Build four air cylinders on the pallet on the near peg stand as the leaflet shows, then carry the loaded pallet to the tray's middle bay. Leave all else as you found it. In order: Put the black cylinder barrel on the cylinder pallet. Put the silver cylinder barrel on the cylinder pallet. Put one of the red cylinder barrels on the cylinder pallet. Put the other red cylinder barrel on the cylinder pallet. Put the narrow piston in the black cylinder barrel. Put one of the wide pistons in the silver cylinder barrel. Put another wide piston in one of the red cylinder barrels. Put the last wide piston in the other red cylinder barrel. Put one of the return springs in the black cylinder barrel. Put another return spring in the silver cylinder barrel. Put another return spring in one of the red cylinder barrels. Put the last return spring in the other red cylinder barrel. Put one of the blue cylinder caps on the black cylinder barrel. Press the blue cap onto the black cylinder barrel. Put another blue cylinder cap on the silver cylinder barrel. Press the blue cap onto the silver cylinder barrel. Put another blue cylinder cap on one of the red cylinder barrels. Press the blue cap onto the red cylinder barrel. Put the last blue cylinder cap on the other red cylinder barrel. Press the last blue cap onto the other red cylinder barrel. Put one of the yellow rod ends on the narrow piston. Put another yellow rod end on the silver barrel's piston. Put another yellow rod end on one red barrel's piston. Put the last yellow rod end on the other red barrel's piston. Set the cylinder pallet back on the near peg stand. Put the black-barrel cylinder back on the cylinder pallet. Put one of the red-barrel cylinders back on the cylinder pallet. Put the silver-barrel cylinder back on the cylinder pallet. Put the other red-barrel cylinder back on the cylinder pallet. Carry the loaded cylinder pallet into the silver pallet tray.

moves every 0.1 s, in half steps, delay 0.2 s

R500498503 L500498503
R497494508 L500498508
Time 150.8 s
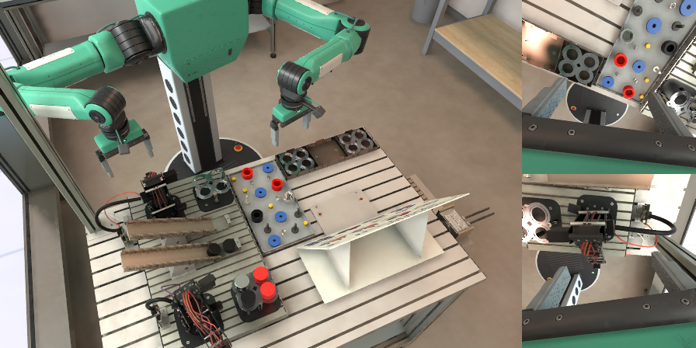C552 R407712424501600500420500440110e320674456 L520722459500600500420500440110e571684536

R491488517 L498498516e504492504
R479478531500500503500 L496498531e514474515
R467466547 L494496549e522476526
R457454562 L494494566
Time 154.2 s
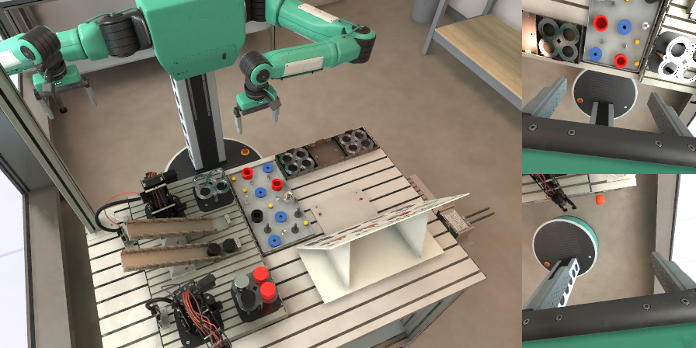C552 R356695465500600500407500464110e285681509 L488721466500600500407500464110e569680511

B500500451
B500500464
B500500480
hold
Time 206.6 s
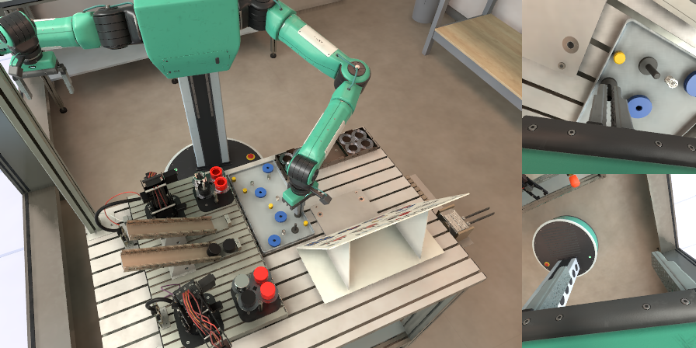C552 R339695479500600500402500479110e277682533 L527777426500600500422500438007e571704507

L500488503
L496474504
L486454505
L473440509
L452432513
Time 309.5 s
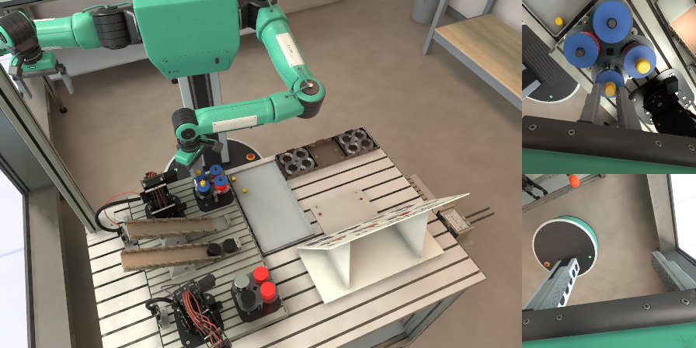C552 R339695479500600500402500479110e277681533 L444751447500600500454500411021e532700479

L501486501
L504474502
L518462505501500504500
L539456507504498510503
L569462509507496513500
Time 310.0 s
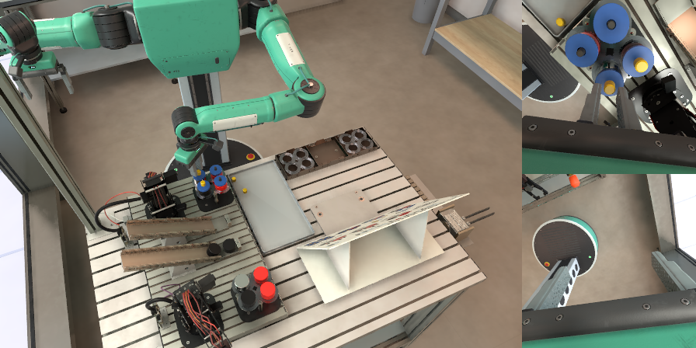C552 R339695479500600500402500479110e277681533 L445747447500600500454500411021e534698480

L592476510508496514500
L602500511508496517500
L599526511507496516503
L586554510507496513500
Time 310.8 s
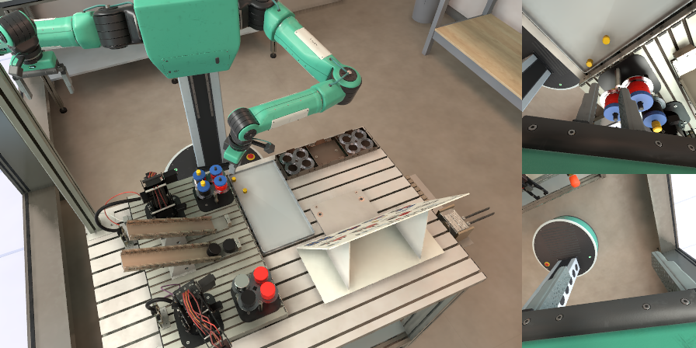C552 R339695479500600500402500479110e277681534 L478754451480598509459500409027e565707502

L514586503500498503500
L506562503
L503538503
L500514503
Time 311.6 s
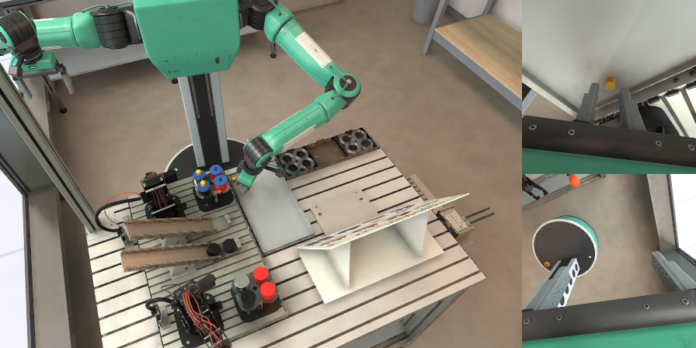C552 R339695479500600500402500479110e277681533 L482777451477597510460500408027e565717507

L501510501501500501500
L501520501
L501522501
L500516503
L500510503
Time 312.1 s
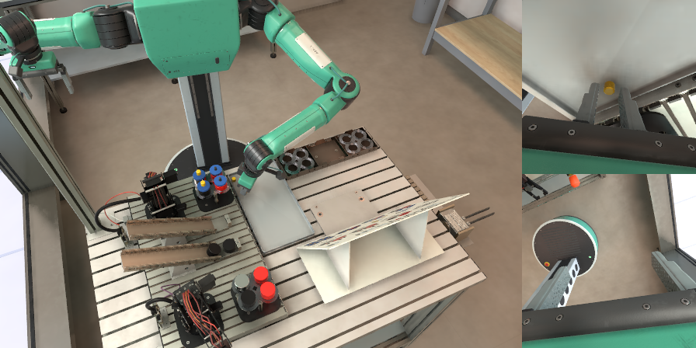C552 R339695479500600500402500479110e277681533 L482781451476596511460500408027e565718507

hold
hold
L501498501500500500473
hold
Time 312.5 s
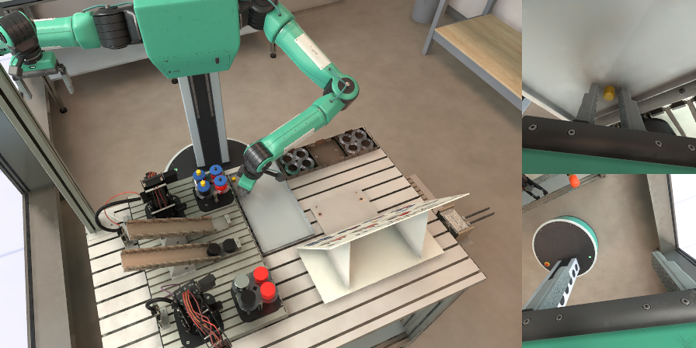C552 R339695479500600500402500479110e277681533 L482782451476597511460500408027e564719507

hold
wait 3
L501490501
L501478501
L501456501
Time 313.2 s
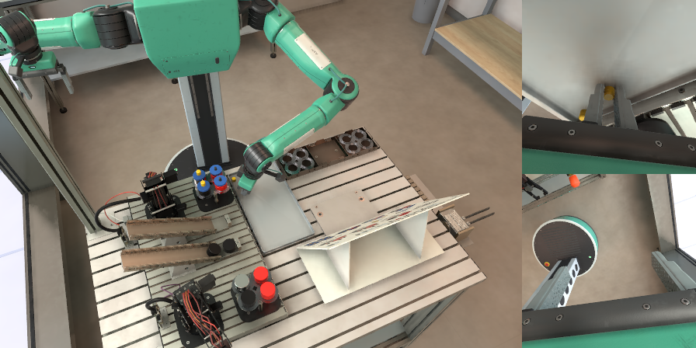C552 R339695479500600500402500479110e277681533 L482782451476597511460500408014e564719507

L501438501
L497420500500502500500
L489410497
L476406489500504500500
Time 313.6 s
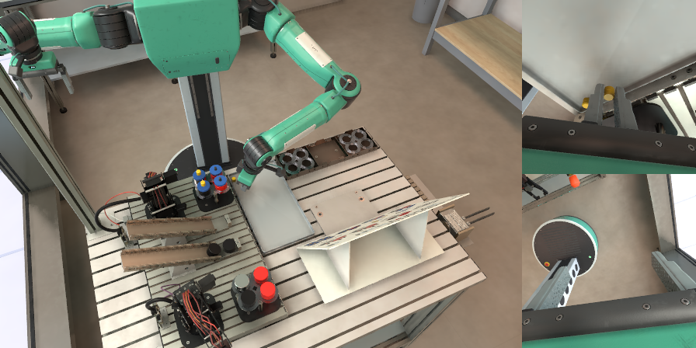C552 R339695479500600500402500479110e277681533 L482772451476597510460500408014e566713506

L465412483500504500500
L453422476500504500500
L446436472500506500500
L447458473500506500500
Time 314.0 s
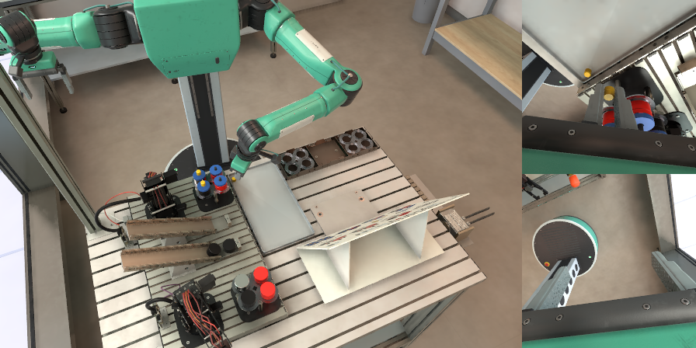C552 R339695479500600500402500479110e277681534 L477755448477597511458500409014e563707500

L454480477500504500500
L469500485499504501500
L486510494
L497508500
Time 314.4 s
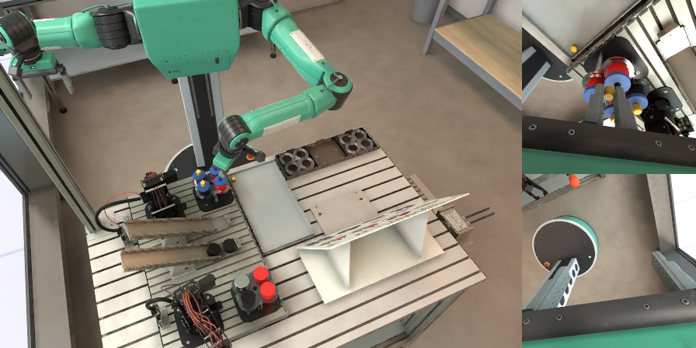C552 R339695479500600500402500479110e277681533 L466745442477597512454501411014e553703491

L501502501
hold
hold
L501502501
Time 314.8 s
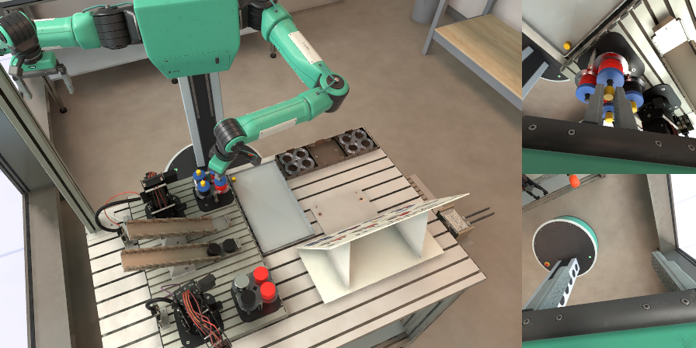C552 R339695479500600500402500479110e277681533 L464747441477597512453500411014e551704490

L501504501
L500506503
L500506503
L501504501
L501504501
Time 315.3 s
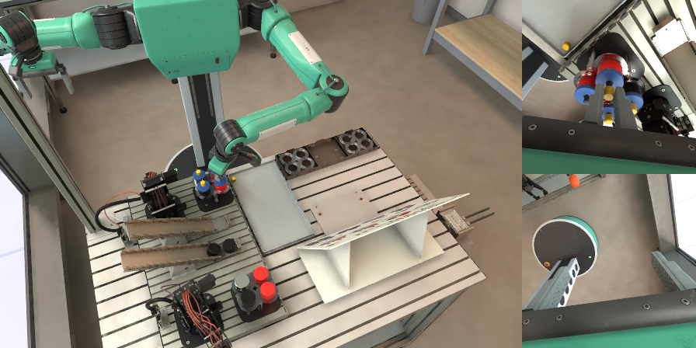C552 R339695479500600500402500479110e277681533 L463748441477597512453500412014e551705490

L501504501
L503504503
L503504503
L501506501
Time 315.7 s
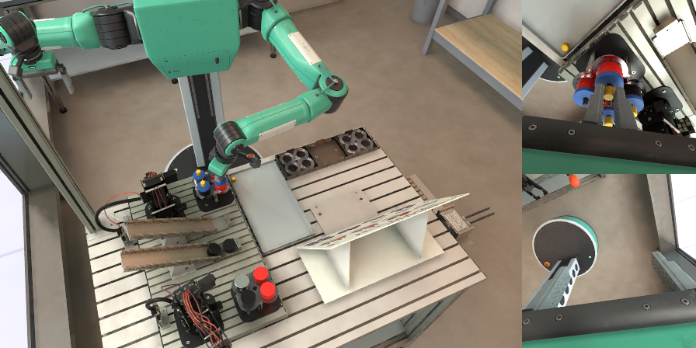C552 R339695479500600500402500479110e277681533 L463750441477597512453500412014e551705490

L501506501
L501510501
L501512501
L503516503
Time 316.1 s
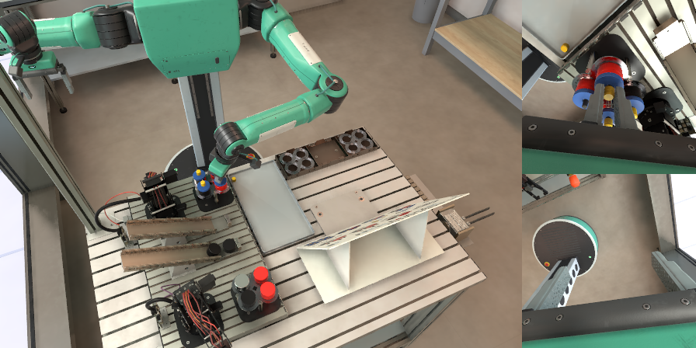C552 R339695479500600500402500479110e277681533 L463750441477597512453499412014e551706490

hold
hold
L503508503
L503500503
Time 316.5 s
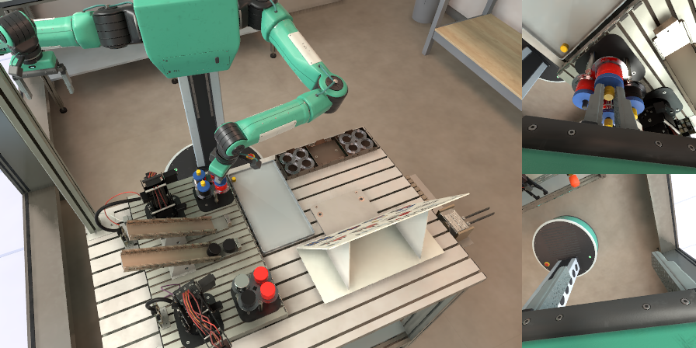C552 R339695479500600500402500479110e277681533 L463751441476596512453499412014e551706490

L501494501
L501490501
L501490504
L501494504500500500500
hold
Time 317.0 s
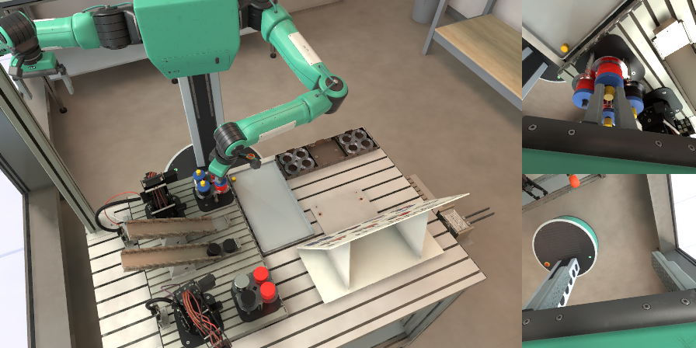C552 R339695479500600500402500479110e277681533 L463750441477597512453500411014e551705490

hold
L501502501
L501506501
L500506503
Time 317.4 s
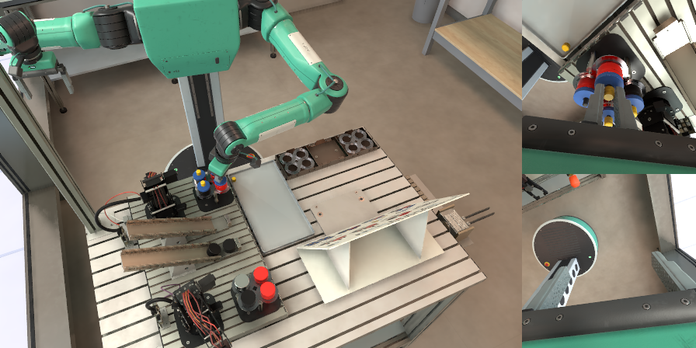C552 R339695479500600500402500479110e277681533 L463750441477597512453500411014e551705490

L501502504500500500510
L503500503500500500507
hold
L501498501
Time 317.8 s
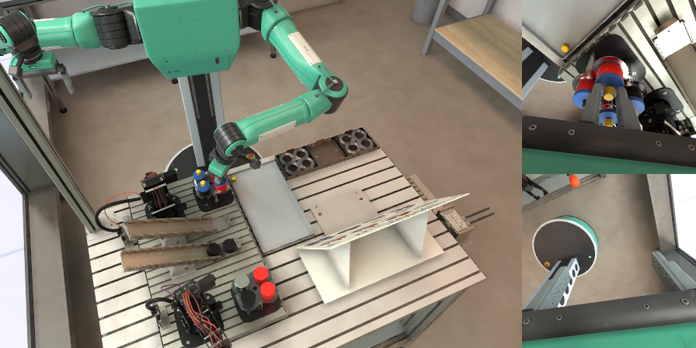C552 R339695479500600500402500479110e277681533 L463751441477597512453500412024e551705490

L501496501
L501488501
L501476504500498500500
L503458509500490500500
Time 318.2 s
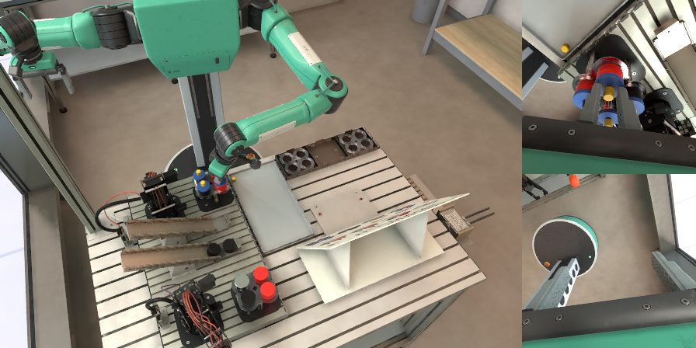C552 R339695479500600500402500479110e277681533 L463750441477597512453500411021e551705490

L504448513500482500500
L509458521500474500500
L512476530500470500500
L513498537500466500500
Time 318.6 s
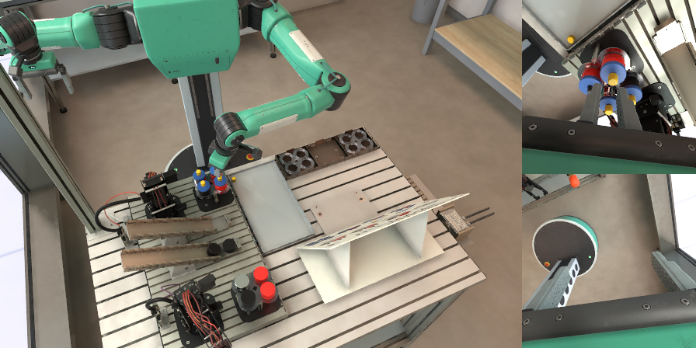C552 R339695479500600500402500479110e277681533 L464741443476597509465500406021e554702491

L514518541500464500500
L516536543500464500500
L517548544500464500500
L517558544500464500500
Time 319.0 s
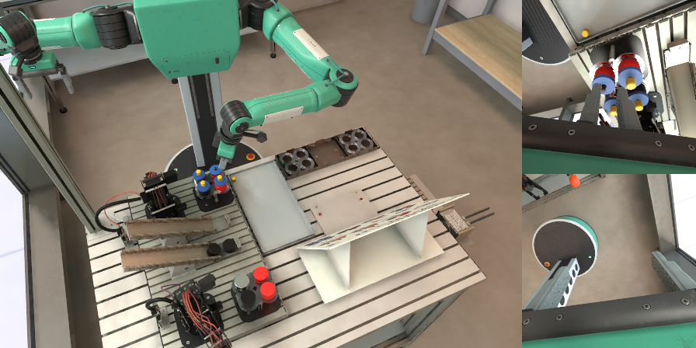C552 R339695479500600500402500479110e277681533 L466743450474597503487500401021e559703495

L516570543500464500500
L516582540500466500500
L515590536500468500500e519538537
L512586527500472500500e510538531
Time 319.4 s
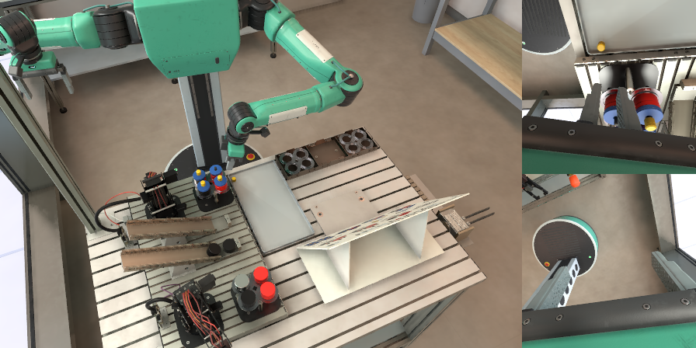C552 R339695479500600500402500479110e277681533 L470759460474597496517500402021e566713506

L508574517500478500500
L504554510499486499500
L503532506
L501514504499498501500
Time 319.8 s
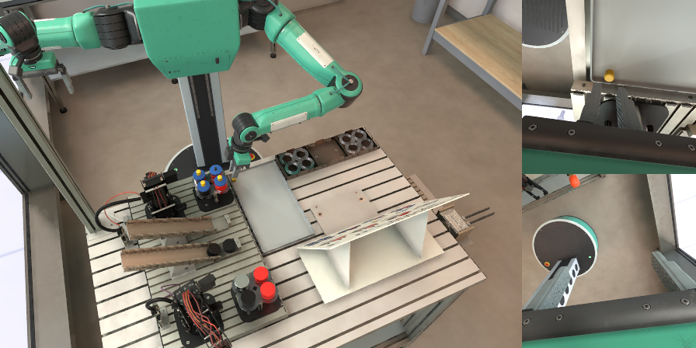C552 R339695479500600500402500479110e277682533 L471776464476597492534500406021e568720511

hold
hold
hold
L504508502
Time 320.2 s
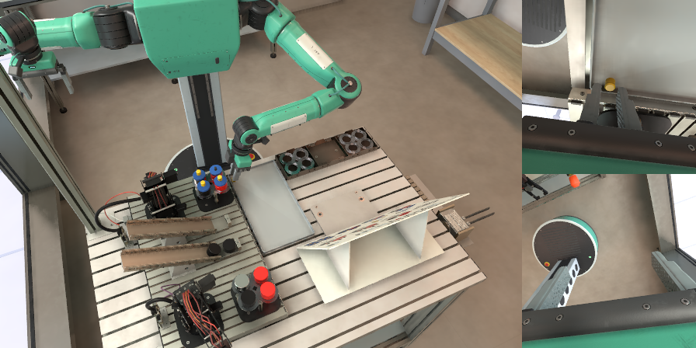C552 R339695479500600500402500479110e277682533 L471777464475596491535500406021e568721512

L507518502
L506522503
L504518502
L501510501
L500504503
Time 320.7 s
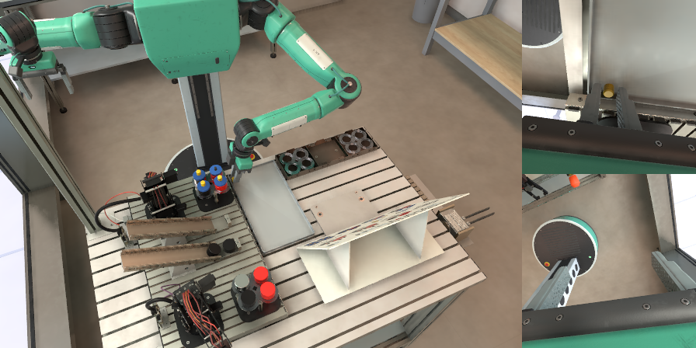C552 R339695479500600500402500479110e277682533 L472781464475597491534500406021e568723513

hold
hold
L501498501500500500479
hold
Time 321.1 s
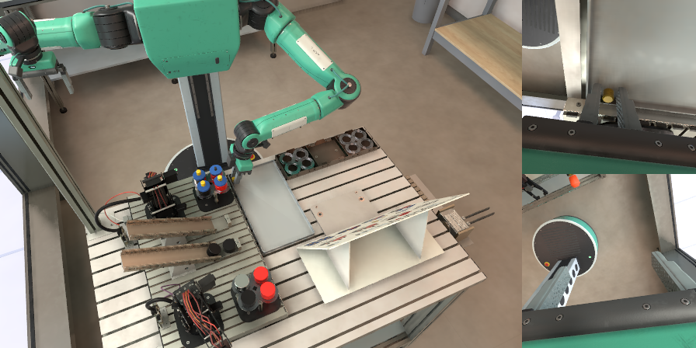C552 R339695479500600500402500479110e277682533 L472782464475597491534500406021e568723514

hold
hold
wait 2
L500488503
L500472503500504500500
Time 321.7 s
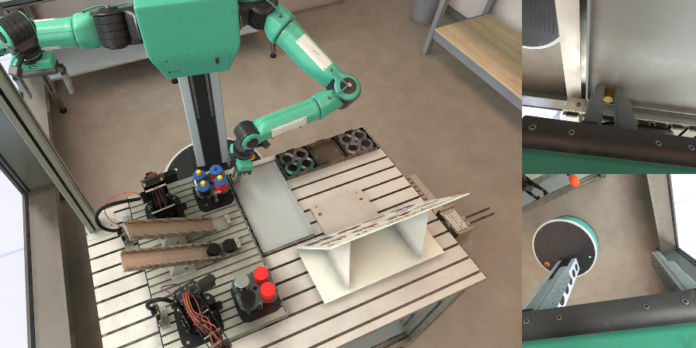C552 R339695479500600500402500479110e277682533 L472782464475597491534500406014e568723513

L500446500500508500500
L497422497500514500500
L492406491500522500500
L486398488500530500500
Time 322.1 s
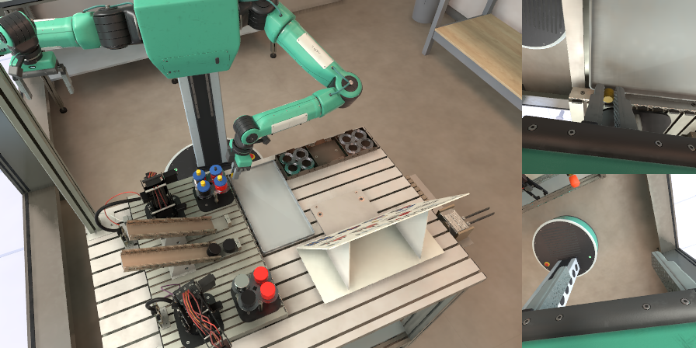C552 R339695479500600500402500479110e277682533 L472772464475597492529500404014e568718511

L483404485500534500500
L481416482500536500500
L479432481501538499500
L479446481500538500500
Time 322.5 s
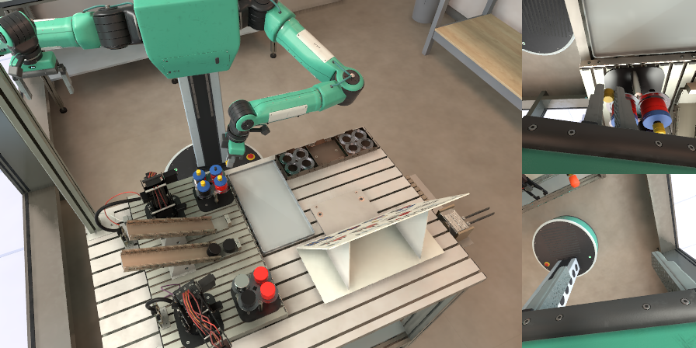C552 R339695479500600500402500479110e277682533 L468752460474597498505499400014e565708503

L479460481501538501500
L481470480501538501500
L481482480500538500500
L481494482499536501500
